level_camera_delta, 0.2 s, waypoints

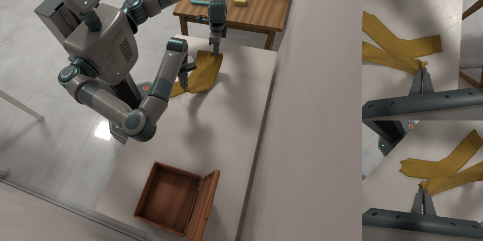R -89 924 619, 1 100 0, 94 0 35, 5. L 79 924 806, 1 100 0, 25 0 97, 4. Base. Camera 1042, -10 90 42, 99 11 0

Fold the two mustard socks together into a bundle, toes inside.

R482502510500498501501 L479502513500497501502 B500500500
